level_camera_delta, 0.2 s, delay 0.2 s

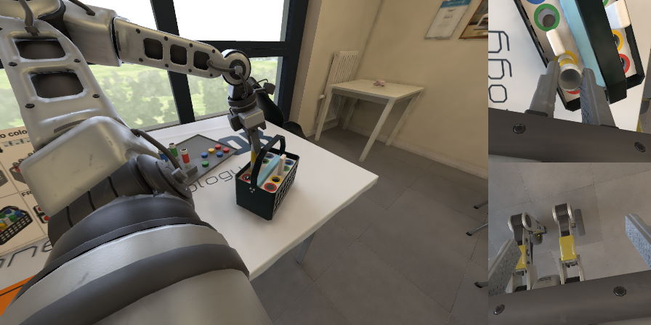R 369 144 -91, 0 100 0, 53 0 -85, 110. L 32 239 410, 26 96 9, 37 -1 -93, 23. Base. Head 58 36. Camera 1191, 0 59 81, 100 0 0

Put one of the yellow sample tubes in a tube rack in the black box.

L500533500500500500477 E500500
